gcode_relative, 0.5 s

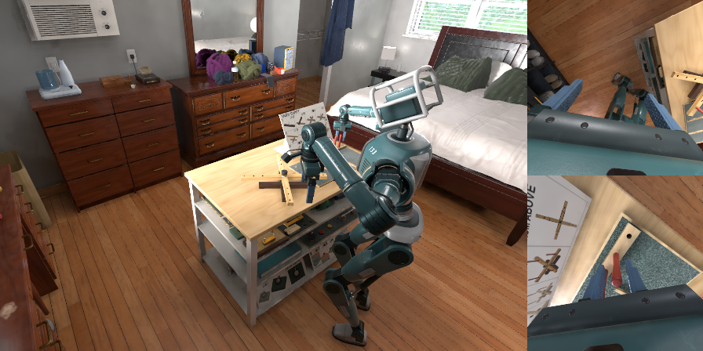R 320 -689 90, 0 0 -100, -97 -25 0, 34. L 309 381 387, 0 0 -100, 39 -92 0, 110. Base. Camera 163 1202 978, 29 -78 -55, -93 -36 3

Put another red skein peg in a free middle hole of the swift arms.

T1 G91 G1 X-1.5 Y-1.0 Z-24.1
